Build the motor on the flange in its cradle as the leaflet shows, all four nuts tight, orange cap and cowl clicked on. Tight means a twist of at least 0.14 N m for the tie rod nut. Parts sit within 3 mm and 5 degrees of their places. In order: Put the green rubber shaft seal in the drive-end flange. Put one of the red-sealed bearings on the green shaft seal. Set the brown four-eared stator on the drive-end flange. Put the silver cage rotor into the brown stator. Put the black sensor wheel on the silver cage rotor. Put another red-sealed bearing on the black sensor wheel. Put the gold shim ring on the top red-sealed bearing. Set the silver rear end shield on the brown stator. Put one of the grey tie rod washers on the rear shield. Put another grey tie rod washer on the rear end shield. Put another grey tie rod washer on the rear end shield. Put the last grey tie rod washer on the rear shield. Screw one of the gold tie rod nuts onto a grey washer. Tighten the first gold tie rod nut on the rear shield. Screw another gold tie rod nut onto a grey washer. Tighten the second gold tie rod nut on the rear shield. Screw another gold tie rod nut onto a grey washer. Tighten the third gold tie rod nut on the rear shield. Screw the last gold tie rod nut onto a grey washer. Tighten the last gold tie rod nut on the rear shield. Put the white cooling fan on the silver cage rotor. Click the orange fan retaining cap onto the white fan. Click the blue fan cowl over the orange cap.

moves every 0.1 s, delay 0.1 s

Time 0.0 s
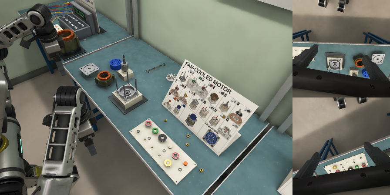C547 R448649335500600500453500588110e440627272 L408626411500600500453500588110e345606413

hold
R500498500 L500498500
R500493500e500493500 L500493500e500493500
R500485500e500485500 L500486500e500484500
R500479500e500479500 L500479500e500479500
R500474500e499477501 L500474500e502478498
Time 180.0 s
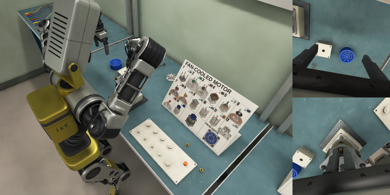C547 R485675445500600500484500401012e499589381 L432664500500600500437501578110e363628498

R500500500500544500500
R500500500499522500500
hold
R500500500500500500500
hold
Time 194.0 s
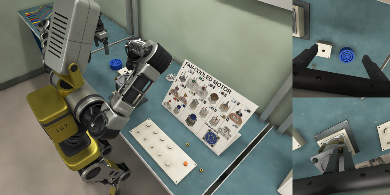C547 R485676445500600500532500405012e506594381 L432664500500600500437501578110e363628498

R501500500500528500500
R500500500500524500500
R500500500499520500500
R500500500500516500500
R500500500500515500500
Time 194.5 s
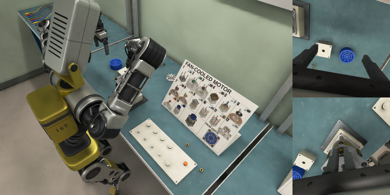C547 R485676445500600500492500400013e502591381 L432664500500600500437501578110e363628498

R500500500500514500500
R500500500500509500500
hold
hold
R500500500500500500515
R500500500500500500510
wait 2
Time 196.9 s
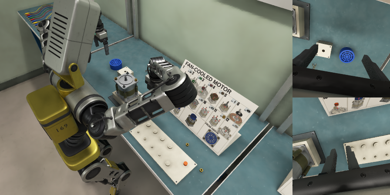C547 R515684410500600501574500433024e526604343 L432664500501600500437501578110e363628498

R535523459500464500500e514541451
R535523459499464500500e508542453
R535523459499464499500
R535523459500464499500e495534457
R535523458500464499500e491531461
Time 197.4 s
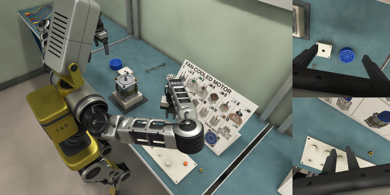C547 R533696388500600500600500493024e529626318 L432664500501600500437501578110e363628498

R535523459500464500500e489525467
R533521462499466500500e489520473
R529519465500469499500e489518478
R522514473500476499500
R515509483500484500500
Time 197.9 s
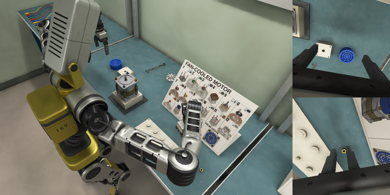C547 R549707369500600500588500548024e523636303 L432664500500600500437501578110e363628498

R508504493
R502502498
R500500500500500499500
hold
hold
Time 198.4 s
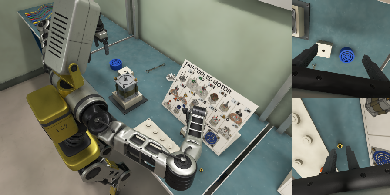C547 R551708367500600500585499553024e523637302 L432664500500600500437501578110e363628498

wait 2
R498506500
R497512499
R498516499
R499516499
R499513500
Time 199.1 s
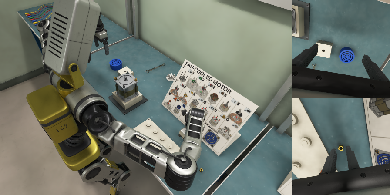C547 R551713367500600500584499553024e523638303 L432664500500600500437501578110e363628498

R500508500500501500500
hold
R500501500
R500500500500500500485
hold
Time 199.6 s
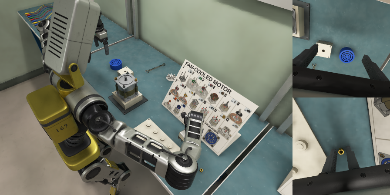C547 R550716367500600500585500553024e523638303 L432664500500600500437501578110e363628498

hold
R500500500500500500495
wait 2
R498490502500498500500
R495479505500496500500
R487473516500489500500
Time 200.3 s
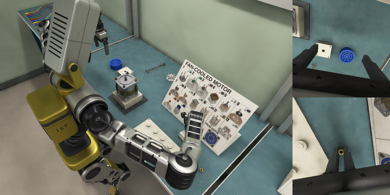C547 R550713367500600500584499554012e523638303 L432664500500600500437500578110e363628498

R478473527500480500500
R471475536499473500500
R466476540499469501500e514481529
R464476542500468501500
R464476543500468500500
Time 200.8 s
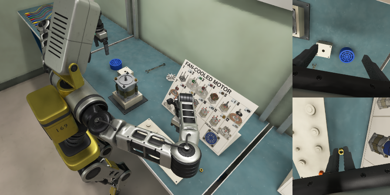C547 R536699384500600500553500585012e529630315 L432664500500600500437500578110e363628498

R465477543500468500500
R465477543501468501500
R464476543501468501500e504480546
R464476542500468500500
R465476543500468500500
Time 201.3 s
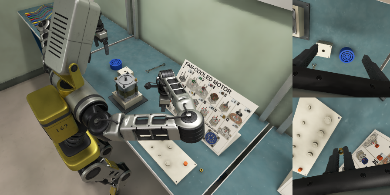C547 R517687407500600500495500600012e533620340 L432664500500600500437500578110e363628498

R465477543500468500500
R465477543501467500500
R464478542501467501500e486488549
R463480543500467501500
R463482544500467500500
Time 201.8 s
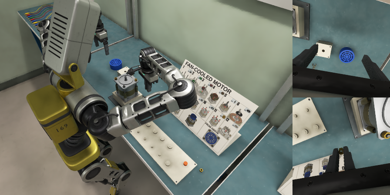C547 R498674430500600500439500579012e527614368 L432664500500600500437500578110e363628498

R463485545500467500500
R463488545501466500500
R464492543501467500500
R468496539501470500500e469502538
R476498529501478500500
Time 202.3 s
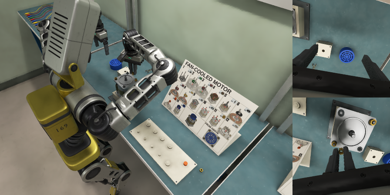C547 R478668454500600499404500529012e512615393 L432664500500600500437500578110e363628498

R484499519501486500500
R493500509501493500500
R498500503500497500500
hold
hold
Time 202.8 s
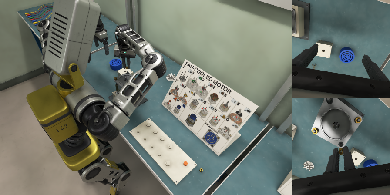C547 R472667461500600500401500510012e507615398 L432664500500600500437500578110e363628498

R501508500
R501515500
R501516500
R501512500
R500509499
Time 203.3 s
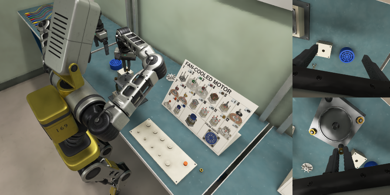C547 R472673461500600500401500510012e508618398 L432664500500600500437501578110e363628498

R500508500
R500505500
hold
hold
R500502500500513500500
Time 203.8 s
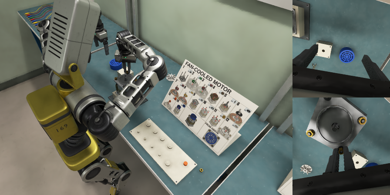C547 R472675461500600500401500510012e508619398 L432664500500600500437501578110e363628498

R500502500500528500500
R500502500500542500500
R500502500500551500500
R500502500500556500500e496488498
R500502500500557500500
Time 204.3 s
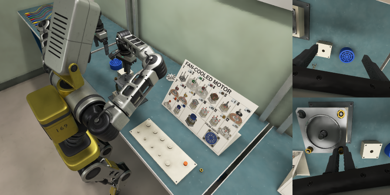C547 R472675461500600500436500577012e507615397 L432664500500600500437501578110e363628498

R501502500500557500500
R501502500500557500500
R501502500500558500500
R501502500500558500500e492487499
R501502500500557500500
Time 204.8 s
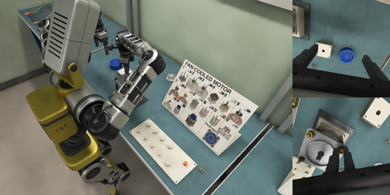C547 R472675461500600500535500594012e504610397 L432664500500600500437501578110e363628498

R501502500500557500500
R501501500500557500500
R501501500499557500500e489486499
R501501500499557500500
R501501500500557500500
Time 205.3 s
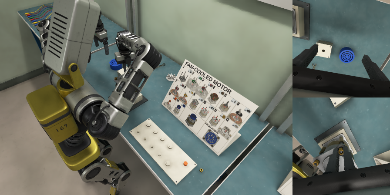C547 R472675461500600500599500517012e499603396 L432664500500600500437501578110e363628498

R501501500500557500500
R501501500500557500500
R501501500500556500500e482486499
R501501500500556500500e485490500
R501501500499557499500e493495500
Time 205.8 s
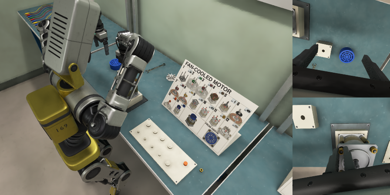C547 R472675461500600501564501423012e493597395 L432664500500600500437501578110e363628498

R501501500499557500500e498499501
R501501500500556500500e500500500
R500501500500556500500e501501500
R500501500500557500500e497498500
R500501500500553500500
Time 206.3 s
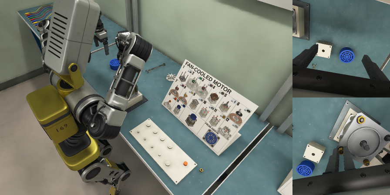C547 R473675461500600500465500406012e492596395 L432664500500600500437500578110e363628498

R500501500500533500500
R500501500500512500500
hold
hold
R500501500500500500514
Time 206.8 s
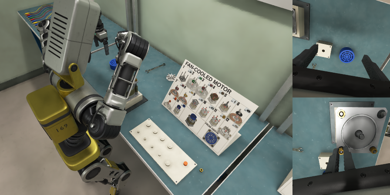C547 R473675461500600500439500421012e489594395 L432664500500600500437501578110e363628498

R500501500500500500509
R500500500
hold
hold
hold
R500499500500496500500
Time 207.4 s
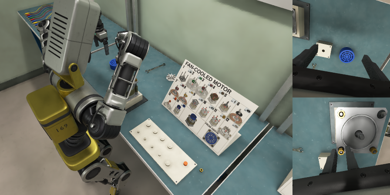C547 R473675461500600500439500421021e489594395 L432664500500600500437501578110e363628498

R500499500500476500500
R500499500500455500500
R500500500500446500500
R500500501500444500500
R500500500500443500500
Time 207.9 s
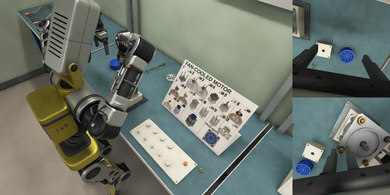C547 R473675461500600500509500400021e496599395 L432664500500600500437501578110e363628498

R500500500500443499500
R500501500500444499500
R500501500500444500500
R500500500500444500500
R500500500500444500500
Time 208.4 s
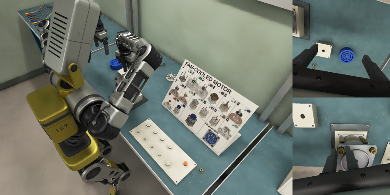C547 R473675461500600500591500458021e503607396 L432664500500600500437501578110e363628498

R500500500500443500500e506510502
R500500500500443500500
R500500500500444500500
R500500500500444500500
R500500500500443500500
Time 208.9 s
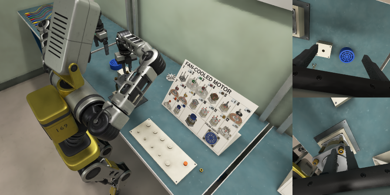C547 R473675461500600500582500558021e506613397 L432664500500600500437501578110e363628498

R500500500500443500500
R500501500500444500500
R500501500500444500500
R500500500500443500500e502506501
R500500500500443500500
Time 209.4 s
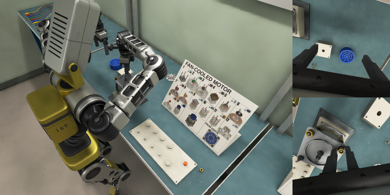C547 R473675461500600500491500600021e508618398 L432664500500600500437501578110e363628498

R500500500500444500500
R500500500500444500500
R500500500500443500500
R500500500500445500500
R500500500500455500500
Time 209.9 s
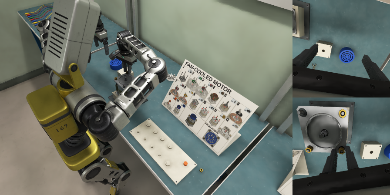C547 R473675461500600500409500543021e510623399 L432664500500600500437501578110e363628498

R500500500500468500500
R500500500500482500500
hold
hold
hold
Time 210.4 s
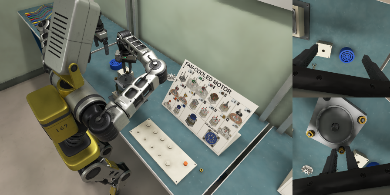C547 R473675461500600500401500513021e510624399 L432664500500600500437501578110e363628498

R499500500500500499487
hold
hold
hold
R501500500500507500495
R501500500500518500500
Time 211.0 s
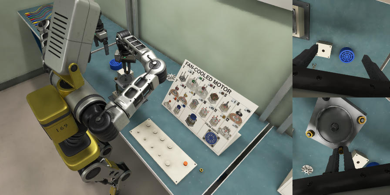C547 R472675461500600500401500514012e509624399 L432664500500600500437501578110e363628498

R501500500500532500500
R501500500500545500500e499492498
R501500500500553500500
R501500500500556500500
R501500500500557500500
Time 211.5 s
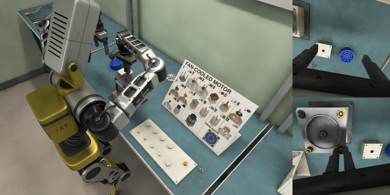C547 R472675461500600500436500577012e509621398 L432664500500600500437501578110e363628498

R501500500500557500500
R501500500500557500500e497488497
R501500500500557500500
R501500500500557499500
R501500500500557499500
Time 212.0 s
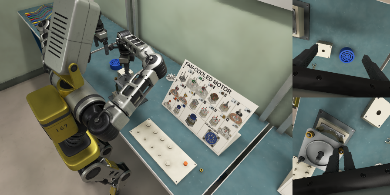C547 R472675461500600500535500594012e507616398 L432664500500600500437501578110e363628498

R501500500500557500500
R501500500500557500500
R501500500500556500500
R501500500500556500500e492486499
R501500500500557500500
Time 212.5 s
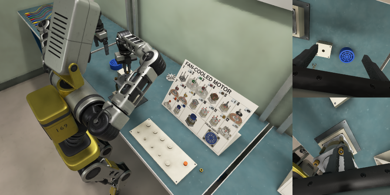C547 R472675461499600500599500517012e505610397 L432664500500600500437501578110e363628498

R501500500500557499500
R501500500499557500500
R501500500499557500500
R501500500500556500500
R501500500500556499500
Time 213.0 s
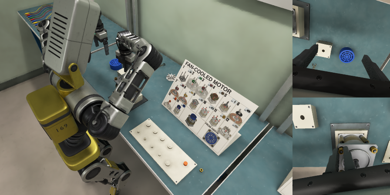C547 R472675461499600500563500423012e500604396 L432664500500600500437501578110e363628498

R501500500500557499500e485485499
R501500500500557500500
R501500500500557500500
R501500500500556500500
R501500500500544500500
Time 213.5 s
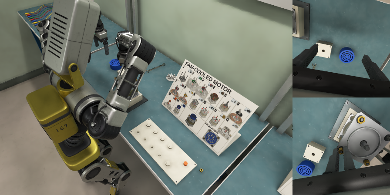C547 R472675461500600500465500406012e493597395 L432664500500600500437501578110e363628498

R501500500499522500500
hold
hold
R501500500500500499515
R501500500500500499509
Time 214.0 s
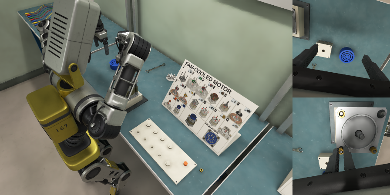C547 R472675461500600500439500421012e491596395 L432664500500600500437501578110e363628498

R500500500500499500500
hold
R500500500500496500500
R500500500500477500500
R500500500500456500500
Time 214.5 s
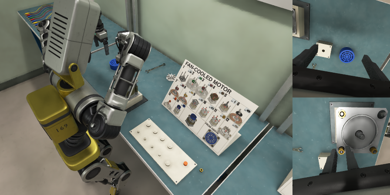C547 R473675461500600500444500417021e492596395 L432664500500600500437501578110e363628498

R500501500500445500500
R500500500500443500500
R500500500500443500500
R500500500500444500500e510510501
R500500500500444500500
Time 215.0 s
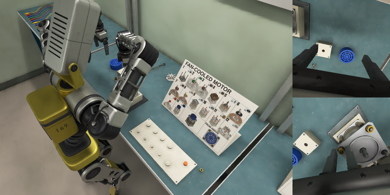C547 R473675461500600500540500408021e499603396 L432664500500600500437501578110e363628498

R500500500500444500500
R500501500500443500500
R500500500501443500500
R500500500500444500500
R500500500500444500500
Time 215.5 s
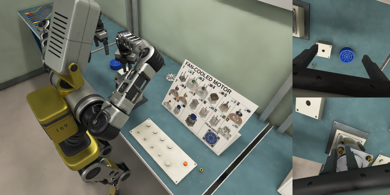C547 R473675461500600500599500489021e504610397 L432664500500600500437501578110e363628498

R500500500500443500500
R500500500500443500500e504509501
R500500500500444500500
R500500500500444500500
R500500500500443500500
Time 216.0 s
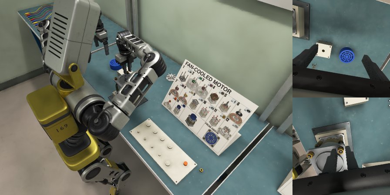C547 R473675461500600500560500580021e507616397 L432664500500600500437501578110e363628498

R500501500500443500500
R499501500500444500500
R500500500500444500500
R500500500500443500500e502506501
R500500500500443500500
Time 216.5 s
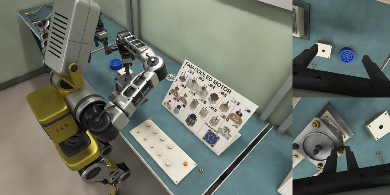C547 R473675461500600500460500592021e509621398 L432664500500600500437501578110e363628498

R500500500500444500500
R500500500500446500500
R500500500500455500500
R500500500500467500500
R500500500500482500500
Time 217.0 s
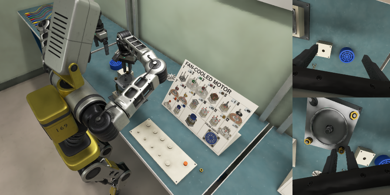C547 R473675461500600500403500523021e510624399 L432664500500600500437501578110e363628498

hold
hold
R500500500500500500487
hold
hold
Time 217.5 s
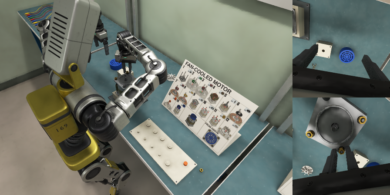C547 R472675461499600500401499513012e510625399 L432664500500600500437501578110e363628498

hold
R501500500500503499500
R501500500500512499495
R501500500500524500500
R501500500500539500500
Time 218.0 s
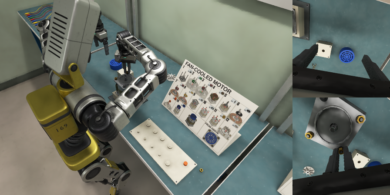C547 R472675461500600500403500525012e510624399 L432664500500600500437501578110e363628498

R501500500500550500500e498491499
R501500500500556500500
R501500500500557500500
R501500500500557500500
R501500500500557500500
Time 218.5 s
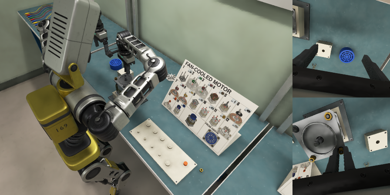C547 R472675461500600500463500593012e509620398 L432664500500600500437501578110e363628498

R501500500500557500500
R501500500500557500500e496488498
R501500500499557500500
R501500500499557500500
R501500500500557499500
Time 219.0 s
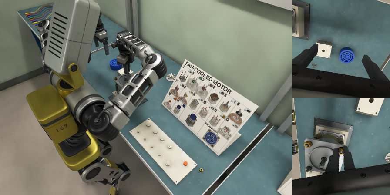C547 R472675461499600500562500578012e507615397 L432664500500600500437501578110e363628498

R501500500500557499500
R501500500500557500500
R501500500500556500500e492486498
R501500500500556500500
R501500500500557500500
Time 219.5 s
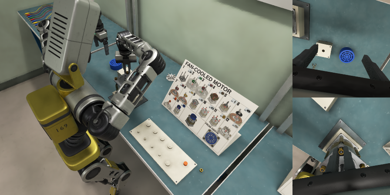C547 R472675461500600500599500486012e504609396 L432664500500600500437500578110e363628498

R501500500499557500500
R501500500499557500500
R500500500500557499500
R500500500500556499500
R500500500500556500500
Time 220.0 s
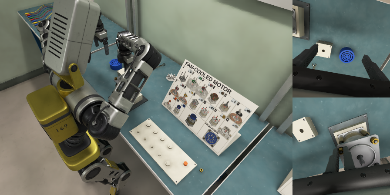C547 R472676461500600500536500407012e499602396 L432664500500600500437501578110e363628498

R500500500500557500500e485485499
R500500500500557500500
R500500500500552500500
R500500500500533500500
hold
